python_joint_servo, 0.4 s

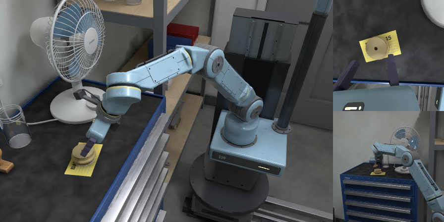R joints 35 37 12 53 -58 88 -147, 594 -394 77, 8 -49 -87, -99 -16 0, 72. Torso joints 280. Base. Camera 1136 -7 668, -75 -24 -62, -32 95 2
arm.servo_j([0.616, 0.651, 0.204, 0.919, -1.010, 1.531, -2.566])
arm.gripper.move(0.072)
torso.move(0.280)
base.move(0.000, 0.000, 0.000)

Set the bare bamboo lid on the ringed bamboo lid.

arm.servo_j([0.525, 0.545, 0.181, 0.949, -1.045, 1.661, -2.581])
